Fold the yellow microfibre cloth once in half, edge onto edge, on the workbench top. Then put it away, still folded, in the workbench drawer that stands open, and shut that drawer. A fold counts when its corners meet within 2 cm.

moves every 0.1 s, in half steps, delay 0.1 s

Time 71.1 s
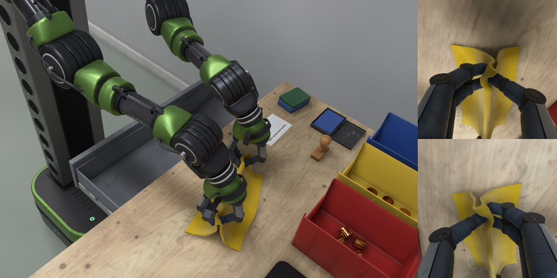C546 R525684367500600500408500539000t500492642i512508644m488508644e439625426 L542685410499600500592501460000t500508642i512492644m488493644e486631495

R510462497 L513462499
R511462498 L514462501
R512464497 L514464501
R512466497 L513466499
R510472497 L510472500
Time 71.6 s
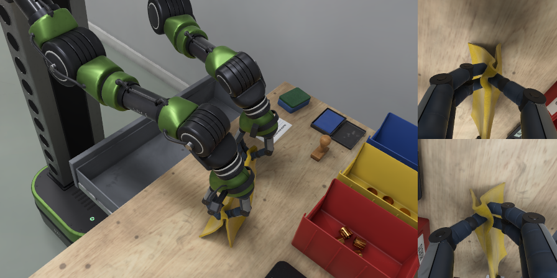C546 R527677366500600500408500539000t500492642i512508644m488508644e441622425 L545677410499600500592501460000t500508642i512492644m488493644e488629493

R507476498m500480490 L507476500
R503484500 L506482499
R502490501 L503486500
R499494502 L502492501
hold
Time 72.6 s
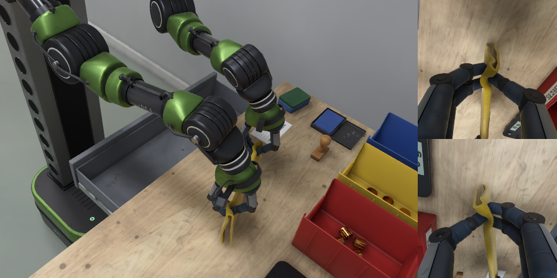C546 R529672365500600500408500539000t500492642i512508644m488507644e443620424 L547672409499600500592501460000t500508642i512492644m488493644e489627491

hold
hold
hold
hold
hold
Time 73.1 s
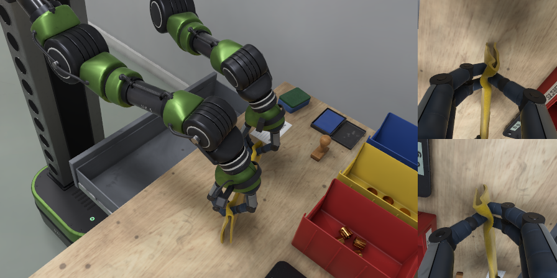C546 R529672365500600500408500539000t500492642i512508644m488507644e443620424 L547672409499600500592501460000t500508642i512492644m488493644e489627491

hold
hold
hold
hold
hold
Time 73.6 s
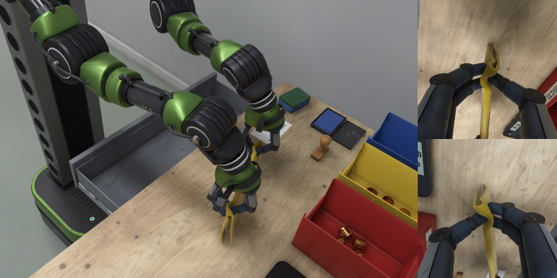C546 R529672365500600500408500539000t500492642i512508644m488507644e443620424 L547672409499600500592501460000t500508642i512492644m488493644e489627491

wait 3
R496498502501500498500 L498500503500498497500
R495498504
R492502504500500497500 L492504504500498497500
R489504505 L491506506
R485508507 L485510507
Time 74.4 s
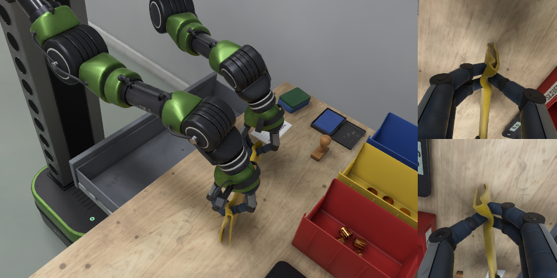C546 R528673365501600500408501539000t500492642i512508644m488507644e442621424 L547673409501600500592499461000t500508642i512492644m488493644e488628492

R484508508500500497500 L483510510498500499500
R482510511 L479512512500500497500
R478514513500500497500 L475514514498500496500
R475512514498500496500 L473512513498500496500
R471514516498500496500 L471514513498500496500
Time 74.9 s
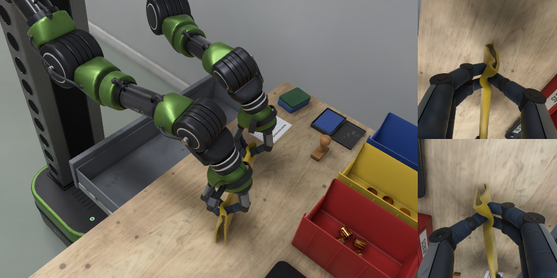C546 R525675367502600500408502539000t500492642i512507644m488507644e437627427 L543675410502600499592498461000t500508642i512492644m488493644e485632495

R469512515496500495500 L470510510496500495500
R468512514498500493500 L471512513498500493500
R469514512498500493500 L472512514498500493500
R469512512498500493500 L472514514498500493500
R471514513496500495500 L471514513
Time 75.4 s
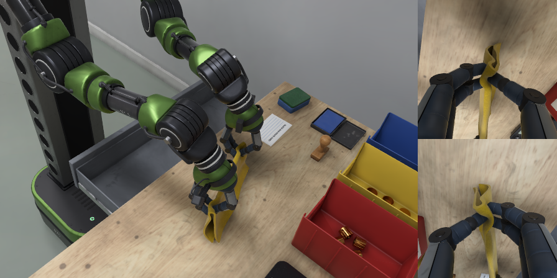C546 R519678369507600498408507539000t500492642i512507644m488507644e430634431 L537678413506600497592493461000t500508642i512492644m488493644e480637499

R471514513496500495500 L472516514498500493500
R473518513499500494500 L472518514
R473518513499500494500 L472520514498500493500
R475518511498500493500 L473520513
R473518513496500495500 L475520514498500493500
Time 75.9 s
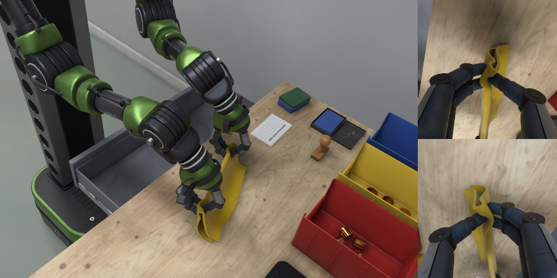C546 R513682372511599496409511539000t500492642i512507644m488507644e424640435 L531682415510599496592489461000t500508642i512492644m488493644e476641504

R473520513496500495500 L476520512
R475520514496500495500 L476522512498500493500
R476522512498500493500 L477522511496500495500
R477522511 L476524512496500495500
R477524511499500494500 L476522509498500496500
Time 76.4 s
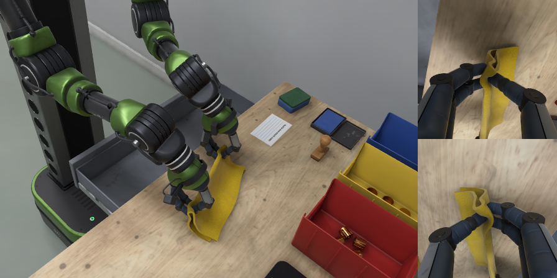C546 R509686374514599494409515539000t500492642i512507644m488507644e418643439 L527686417514599494591485462000t500508642i512492644m488493644e473643508

R477524511498500496500 L476522509498500496500
R477524511498500496500 L477522511498500496500
R477522511498500496500 L479524512498500496500
R479522512498500496500 L479524512498500496500
R480520510498500496500 L480522510498500496500
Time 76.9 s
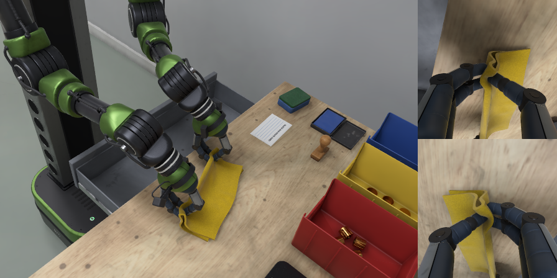C546 R504691375517598493410519538000t500492642i512507644m488507644e413647442 L522691419517598493591481462000t500508642i512492644m488493644e470646512

R483520510 L481520509
R484518508 L485518511500500497500
R487516508498500499500 L487516508
R489512505 L490512507
R492506504 L492508504
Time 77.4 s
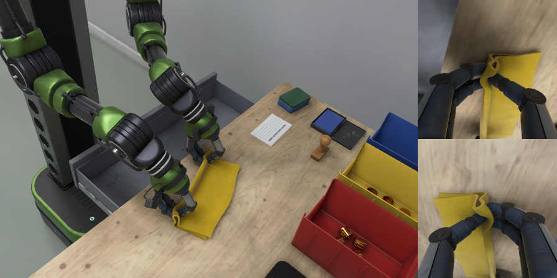C546 R501696377519598492410521538000t500492642i512507644m488507644e409649446 L519696420519598492590479462000t500508642i512492644m488493644e467647515

R495504504 L494504505
R496502505 L496502505
hold
hold
R499498502
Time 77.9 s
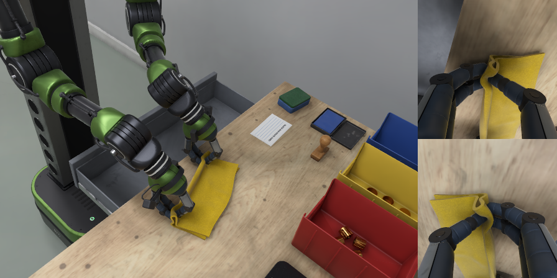C546 R500697377519598492410521538000t500492642i512507644m488507644e408649446 L518697421519598492590479462000t500508642i512492644m488493644e467648515

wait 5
R500500500
L499498502498500499500
hold
R499498502
hold
hold
Rt500520488i500485493m500484492 L500498503t500480488i500517492m500515492
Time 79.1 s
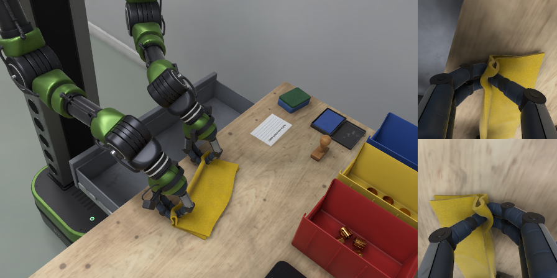C546 R500697377519598492410521538000t500492642i512507644m488507644e408649446 L518697420520598491590478462000t500508642i512492644m488493644e467648515

R500496503t500518491i500487495m500487494 L500496503502500501500t500483491i500515494m500513494
R498494503t500512494i500492497m500492496 L498494503t500488494i500510496m500508496
R495492504t500499500i500502501m500502500 L495494504t500501500i500499500m500498500
R491494506t500489502i500511502m500511502 L491494506t500511503i500490502m500489503
R488494506t500489503i500510502m500510502 L491494506
R490494507t500483503i500516502m500515502 L488494506t500517503i500484502m500484502
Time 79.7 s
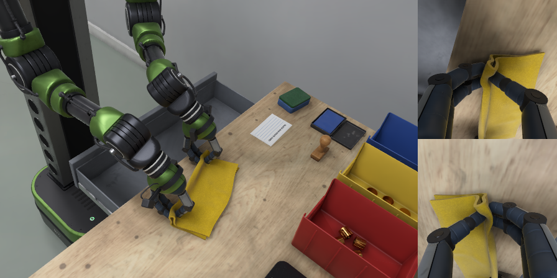C546 R499696378519598492410521538008t500487643i512513645m488513645e408649446 L517697421519598492590479462008t500513644i512488645m488488645e467648515

R490494507t500493501i500507501m500507501 L490496507t500507501i500493501m500494501
R490496507t500491500i500509500m500509500 L490496507t500509500i500491500m500491500
R488496506t500497500i500503500m500504500 L491496506t500503500i500497500m500497500
R488496506t500493500i500507500m500507500 L489494505t500507500i500493500m500493500
R488494506t500496500i500504500m500504500 L489492505t500503500i500496500m500496500
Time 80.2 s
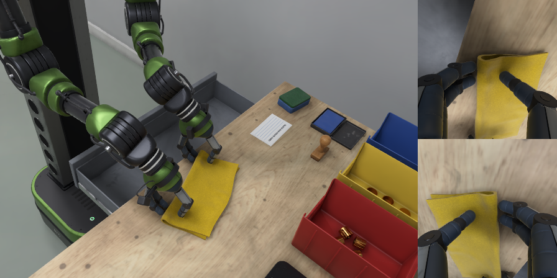C546 R497696379520598492410521538034t500474645i512525646m488525646e406650448 L515696422519598492590479462034t500526646i512475647m488475647e466648517

R491490506t500495500i500505500m500505500 L491488506t500505500i500495500m500495500
R492484507 L491484506
R495478506 L494480505
R496474505 L495476504
R498472503 L498474503
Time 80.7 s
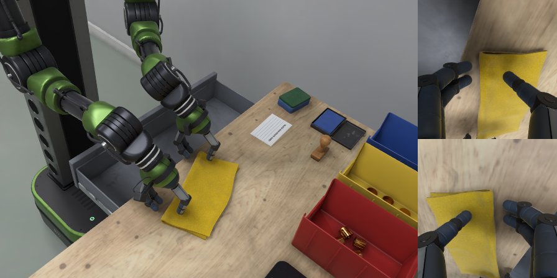C546 R495692379520598492410521538045t500469645i512530646m488530646e404651449 L513693423519598492590479462044t500532646i512470647m488470647e465649517

R498474503 L498474503
R499478502 L499478502
R500482503 L500482503
hold
R500494503
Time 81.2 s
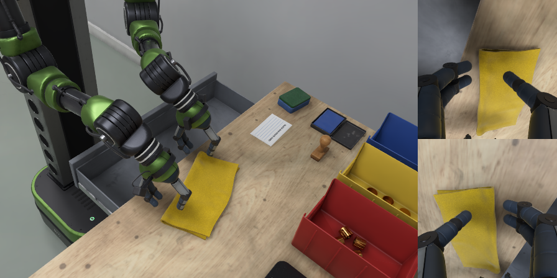C546 R495689380519598492410521538045t500468645i512530646m488530646e405650448 L513689423519598492590479462044t500532646i512470647m488470647e466649517

hold
L499498502
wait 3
R499500502 L500502503t500499500m500501500
R502504501502500501500t500505499i500497499m500497499 L502506501500500503500t500496499i500503499m500504499
R503512500502500504500t500502500i500498500m500498500 L504512501501500506500t500498500i500502500m500502500
R506520499504500508500t500506499i500495500m500495500 L504518498503500510500t500495499i500504499m500504499
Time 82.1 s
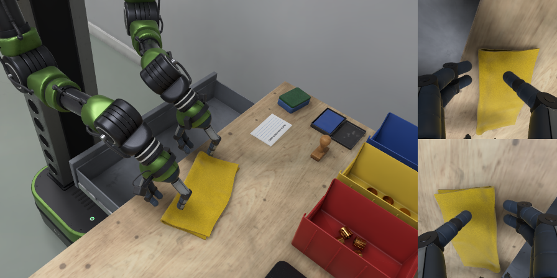C546 R495689379519598492410521538042t500470645i512529646m488529646e405650448 L513689423518598492590480462041t500530645i512471646m488472647e466648517

R507524500505500511500t500500501i500500501m500499501 L504524498505500511500t500500501i500500501m500499500
R507526500505502511500 L505526496505500511500m500499500
R507524498503502510500m500501500 L507524498503500510500t500502500
R505524496503500510500t500499500 L507522500503500510500
R504518498504500508500 L504518501
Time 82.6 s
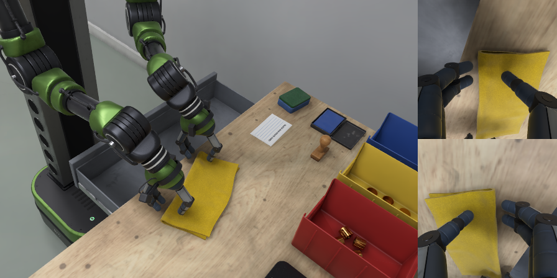C546 R497694379512599495409513539040t500471646i512528647m488528647e409649445 L515694422511599495591488461040t500529646i512471647m488472646e468647514

R503512500502500507500 L503512500501500506500
hold
hold
R498500503
hold
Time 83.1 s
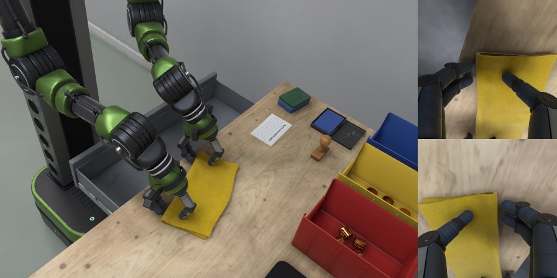C546 R497697378508600497409509540040t500471646i512528647m488528646e411648444 L515697421508600496592491461041t500530645i512471647m488472646e469647513

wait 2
L500500503
R499502502 L500502503
L500504503
R500504503 L499504502
R500504503 L499504502
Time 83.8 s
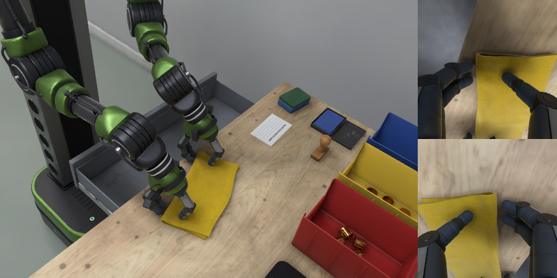C546 R497697378509600497409509540040t500471646i512528647m488528646e411648444 L515697421508600496592491461041t500530645i512471647m488472646e469647513

R500504503 L499504502
R499504502 L500506503
L500506503
hold
hold
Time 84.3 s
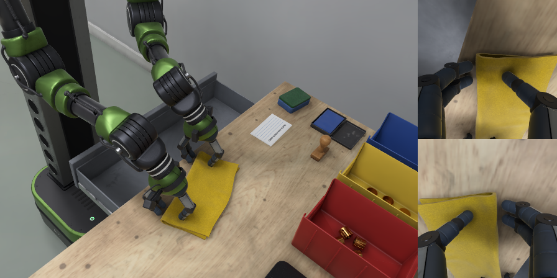C546 R497698379509600497409509540040t500471646i512528647m488528646e411648444 L515698421508600496592491461041t500530645i512471647m488472646e469647513

Lt500499501i500501500
hold
hold
Li500501500
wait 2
R502504501t500502500i500498500m500499500 L502504501t500497499i500502500m500501500
R503502500t500507498i500495499m500495499 Lt500493498i500504499m500504499
R506502499t500514496i500489498m500490498 L504502501t500487496i500509498m500509498
R506502499t500522492i500482495m500483495 L504502501t500480493i500516496m500515496
R504500501t500521492i500483495m500483495 L504500501t500471487i500523492m500523492
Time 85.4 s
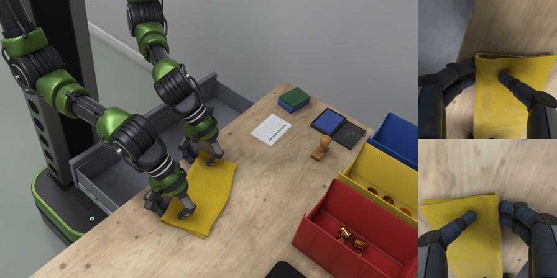C546 R498698378508600497409509540020t500483642i512519645m488519645e412647443 L516698421508600496592491461022t500518643i512479645m488479645e469646513

R503500500500500497500t500519493i500484495m500484495 L504500501501500498500i500520493m500520493
R503498500498500496500t500510498i500490498m500490498 L504500501500500497500t500486494i500513496m500513496
R503500500t500503501i500495500m500495500 L504500501t500494499i500507499m500507499
R504502501498500496500t500502501i500496500m500496500 L504502498498500496500t500496500i500505500m500505500
R506502499t500500501i500498500m500498500 L506504499t500497501i500504500m500504500
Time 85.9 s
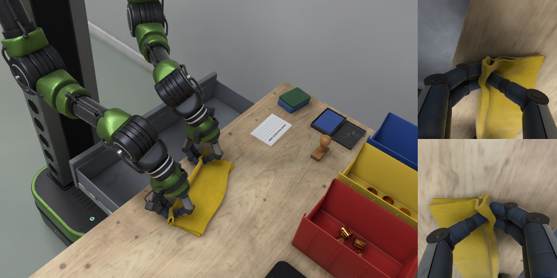C546 R499698378510599496409511540002t500492641i512511644m488511644e411647444 L517698421509599496592490461001t500507640i512488643m488489643e469646512

R506502499498500496500m500498500 L506506499498500496500t500495499i500506499m500505499
R506502499498500496500t500499501i500498500 L506504499498500496500t500495499
R506504499498500496500t500504499i500494499m500495499 L506504499498500496500t500491497i500510497m500509497
R506502499496500495500t500508497i500492497m500492498 L504502501499500494500
R506502499496500495500t500515493i500486494m500487495 L504502501498500493500t500485492i500516494m500515494
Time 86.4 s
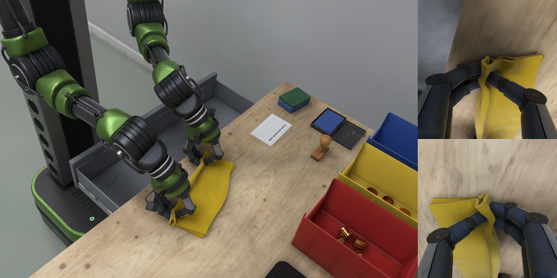C546 R500698377513599495409514539003t500491642i512511645m488511644e411647444 L518699420512599495591487461001t500506641i512488644m488488644e469646512

R504502498498500493500t500516492i500485494m500486494 L504504501498500493500t500485492
R503502500t500521488i500481491m500482492 L506504499t500480488i500520491m500520491
R504502498498500496500t500522486i500480490m500481490 L504502501498500496500t500478487i500521490m500520491
Rt500523486i500480490m500480490 L504502501
R504502501 Li500521490m500520491
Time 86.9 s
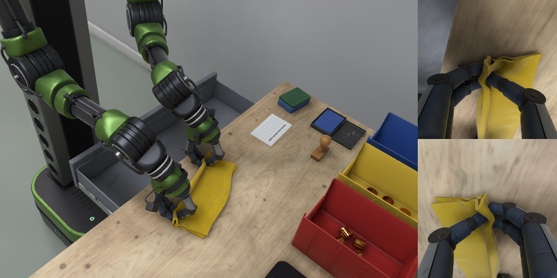C546 R501698377517598493410518539000t500493641i512509644m488508644e411648444 L519698419516598493591483462000t500506641i512489644m488490644e469647513

R502502501m500481491 L503502502500500500500t500478486m500520490
L503502502
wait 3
L500500503
R499498502500500503500 L500498503
R500494503 L500492503
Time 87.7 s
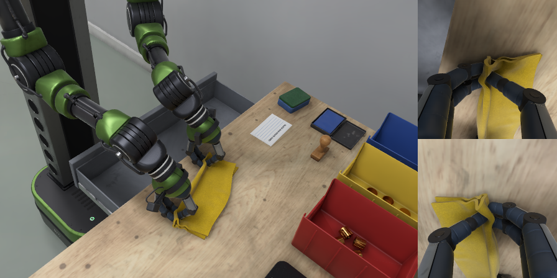C546 R502698377517598493410518539000t500493641i512509644m488508644e411648444 L519698419516598493591482461000t500506641i512489644m488490644e469647513

R500488503 L500486503
R500480503i500480490 L499480504
R500472503 L499474504m500520490
R500468503 L498466503
R499464502 L499462502
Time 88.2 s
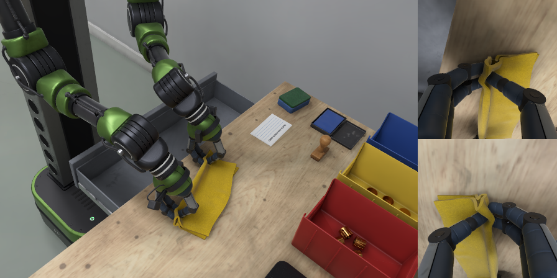C546 R502695377516599493410517539000t500493641i512509644m488508644e411648444 L520695420516598493591483462000t500506641i512489644m488490644e469647513

R499460502 L500460500502500501500
R496460502 L502462501
R496460502501500498500 L499462504
R495462504 L499460509
R495460506504498498500 L496460509
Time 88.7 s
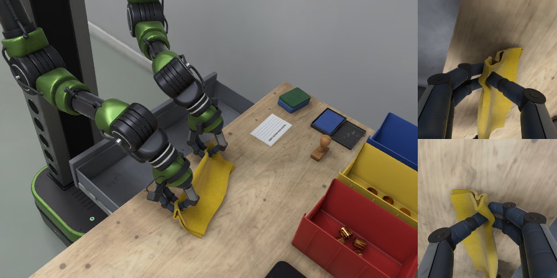C546 R501688377516599493410517539000t500493641i512509644m488508644e411647444 L520688419515599494591483461000t500506641i512489644m488490644e469646512

R494460508 L496460509501502498500
R493460510504498498500 L495462511
R492464511 L495464514
R489466515504500498500 L495466514500502500500
R490466517504500498500 L494466515500504500500
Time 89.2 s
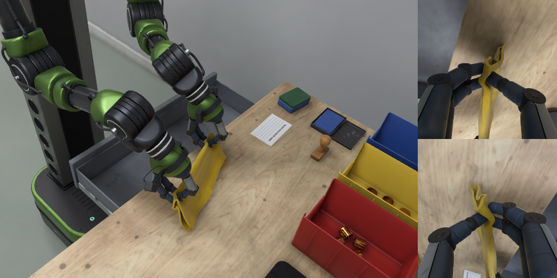C546 R500679379517598496409518539000t500493641i512509644m488508644e411648443 L519679421516599494590483460000t500506641i512489644m488490644e469646513

R487466521504500498500 L494468518498504499500
R486468522504500498500 L494468518498504499500
R483470523502500497500 L493472520498504499500
R483474523504498495500 L493474517498506499500
R486480519 L493480517
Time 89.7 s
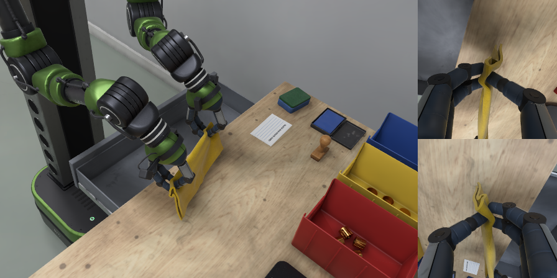C546 R498673383519598498410518539000t500493641i512509644m488508644e409649445 L518673424516598492589482458000t500506641i512489644m488490644e468648515

R490484517504498498500 L495484514500504497500
R492490514503500500500 L496490512
R495492511 L497492508
hold
hold
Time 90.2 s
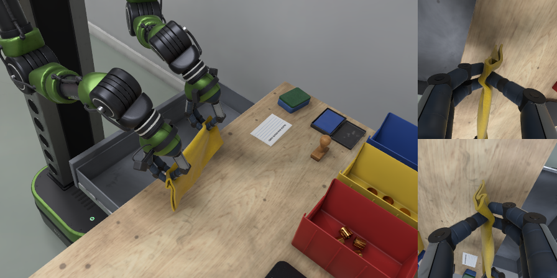C546 R496670385521598500410519539000t500493641i512509644m488508644e408649446 L517670427517598492588481456000t500506641i512489644m488491644e467648517

hold
hold
hold
hold
hold
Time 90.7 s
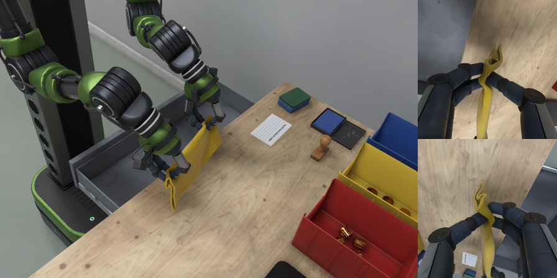C546 R496670385521598501410519539000t500493641i512509644m488508644e408649446 L517670427517598492588481456000t500506641i512489644m488491644e467648517

hold
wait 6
R498498503500500497500 L498498506500502500500
R496498505 L497498508498504499500
R493498510 L497500510498506499500
R491498516500500497500 L495500514
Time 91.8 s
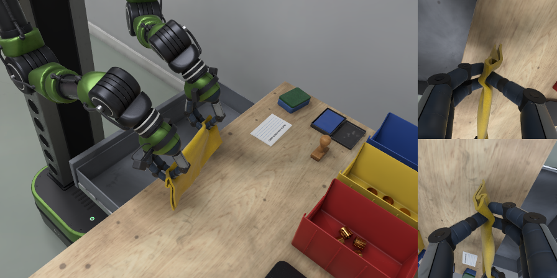C546 R496670386521598500410520539000t500493641i512509644m488508644e407650447 L516670427517598491587481455000t500506641i512490644m488491644e467649518

R489498522 L494500518498504499500
R487498525501500496500 L492500524498504499500
R485498531 L493498527498506496500
R481500536502500494500 L492498531498508496500
R476500542502500494500 L490500535496508495500
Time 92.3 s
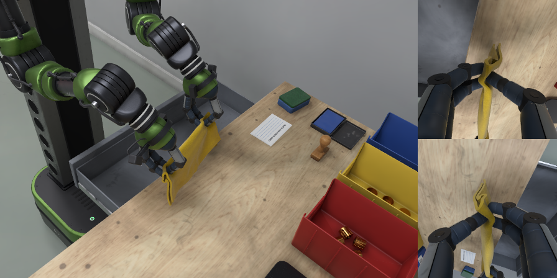C546 R493670390524597501410522539000t500493641i512509644m488508644e403651451 L515670431518598490585479452000t500506641i512490644m488491644e466651523

R474502545503500492500 L489502539496508495500
R472502549501500491500 L486504542496510495500
R472504549501500491500 L486504542496510492500
R471506550501500488500 L487508545496510492500
R471510550501500488500 L486510547494510491500
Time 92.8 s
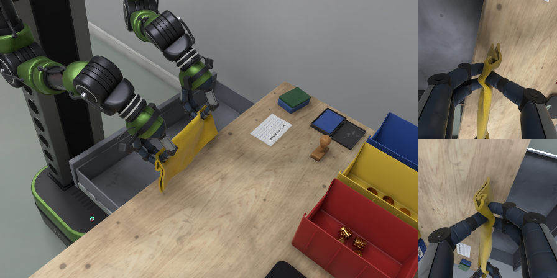C546 R488671399529596502412526539000t500493641i512509644m488508644e394654459 L513671438522597486581474447000t500506641i512490644m488491644e462653534

R470516555502502487500i500480490 L484516545494510491500
R470520555501502488500 L484522545494512491500
R472526552501502488500 L484526543494510491500
R476528547500502490500 L486530539493510492500
R482532539500502490500 L489532532495506494500
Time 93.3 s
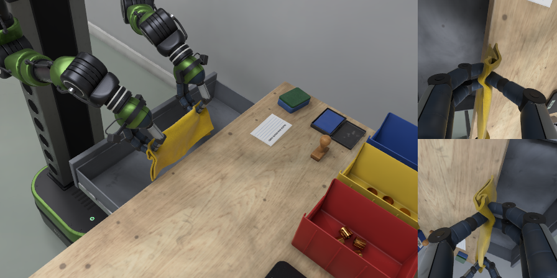C546 R482675410537593502415533541000t500493641i512509644m488508644e381655469 L510675447526594480575467442000t500506641i512490644m488491644e458655549

R486534532499502492500 L493534527495506494500
R491538526498504493500 L496538522
R492544521 L496542519496504495500
R493548517497504498500 L498548516
R494552515497504498500 L499550514497504498500
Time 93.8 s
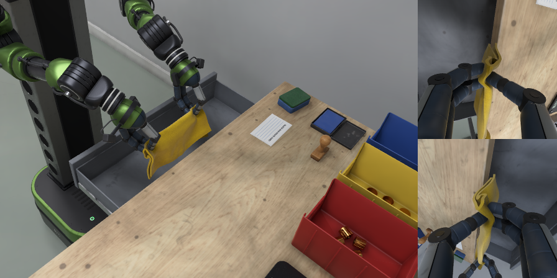C546 R480683416542591500418538542000t500493641i512509644m488508644e374654475 L509683452529593476571462441000t500506641i512490644m488491644e455654558

R495552514497504498500 L499552512
R495552511497504498500 L499554509498502499500
R497552508 L498554506
R498552506497504500500 L498554506
R499552504 L499552504
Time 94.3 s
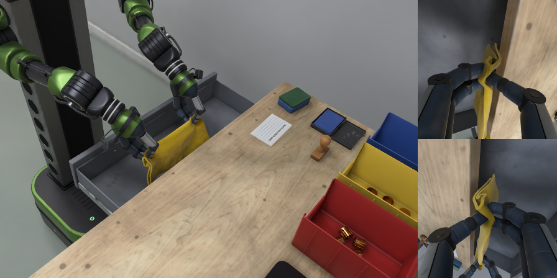C546 R479694418543590497419540543000t500493641i512509644m488508644e370653477 L509695454530592475570461440000t500506641i512490644m488491644e454654561

R499550504497504500500 L499550504
R498548503 L498548503
R498546503497502500500 L499544502
R499542502499502502500 L499542502
R499538502497502500500 L499536502
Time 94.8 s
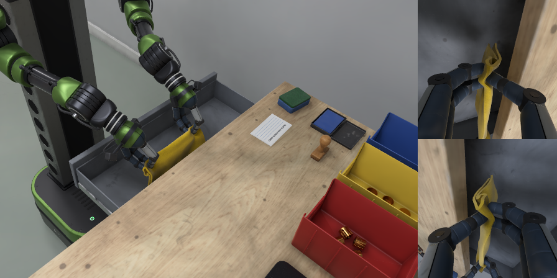C546 R479704419542591495420540544000t500493641i512509644m488508644e370653476 L509704454530592475570461440000t500506641i512490644m488491644e454654561

R500532500 L499532502
R499530502497502500500 L499526502
R499522502 L499522502
R499518502 L499518502
R499512502500502500500 L499512502
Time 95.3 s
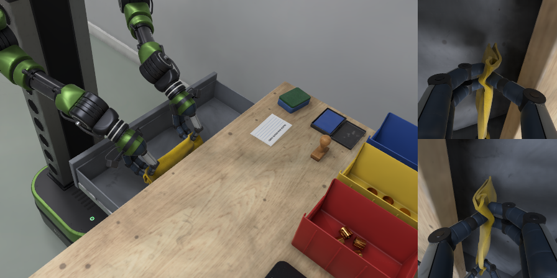C546 R480712419541591493420540545000t500493641i512509644m488508644e370653476 L509712454530592475570461440000t500506641i512490644m488491644e454654560

R499508502
L499502502
R499500502
hold
hold
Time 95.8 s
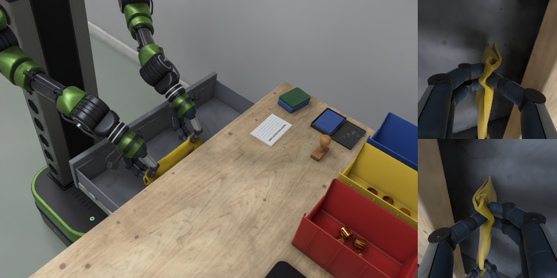C546 R480713419541591493420539546000t500493641i512509644m488508644e371653475 L509713454530592475570461440000t500506641i512490644m488491644e454654560

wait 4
L497502500498500499500
R496500502 L497504500
R496504502 L496508502
R495510504 L498512503
R494516505 L494516505
R491518509499500502500 L492520507502498501500
